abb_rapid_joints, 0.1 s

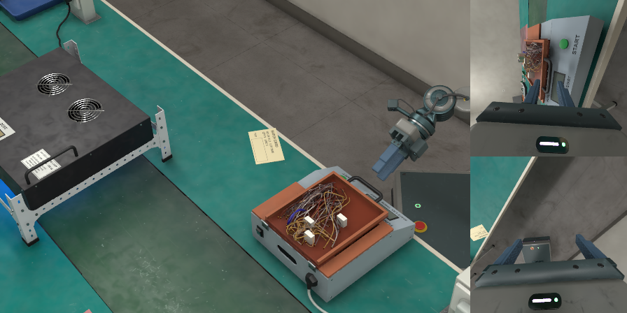R joints 48 0 67 0 -115 0, 725 -240 325, 0 0 -100, 0 -100 0, 110. L joints -31 11 113 -51 -51 -13, 366 427 134, 62 63 -47, -33 -33 -88, 34. Torso joints 918. Camera 488 1674 1394, 12 -71 -70, -99 -11 -6
T_ROB_R: MoveAbsJ [48.0,0.0,67.3,-0.1,-115.3,0.0], vmax, fine, tool0;
T_ROB_R: g_MoveTo 110.0;
T_ROB_L: MoveAbsJ [-30.9,11.4,113.2,-50.6,-50.7,-12.8], vmax, fine, tool0;
T_ROB_L: g_MoveTo 33.6;
Set_torso [918.4];

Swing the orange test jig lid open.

T_ROB_L: MoveAbsJ [-30.2,12.1,112.2,-50.1,-50.6,-12.4], vmax, fine, tool0;
